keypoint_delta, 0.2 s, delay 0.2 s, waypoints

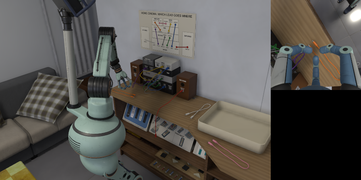R -127 825 1668, 36 93 -13, -87 38 32, 23, tips 0 -19 132, 17 10 132, -17 10 133. Base. Camera 923, -3 45 89, 100 7 0

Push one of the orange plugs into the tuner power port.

R527540524488502481485502497t500499501i501500500m500500500 B500500500
